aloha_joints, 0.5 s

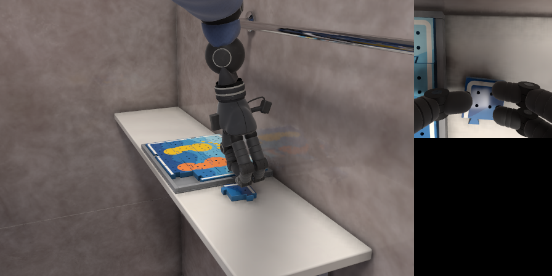R joints 110 50 -121 108 -70 -2 -121, 769 -365 35, 15 -6 -99, -6 -100 6, 21, tips 0 -23 158, 15 19 160, -15 22 160. Torso joints 580. Base. Camera 393 -1073 403, 36 87 -33, 92 -38 0
[1.921, 0.866, -2.107, 1.880, -1.224, -0.030, -2.109, 0.14, 0.000, -0.023, 0.158, 0.015, 0.019, 0.160, -0.015, 0.022, 0.160, 0.580, 0.000, 0.000, 0.000]

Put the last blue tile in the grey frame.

[1.924, 0.866, -2.105, 1.879, -1.228, -0.026, -2.110, 0.11, 0.000, -0.022, 0.157, 0.015, 0.018, 0.159, -0.015, 0.021, 0.159, 0.580, 0.000, 0.000, 0.000]
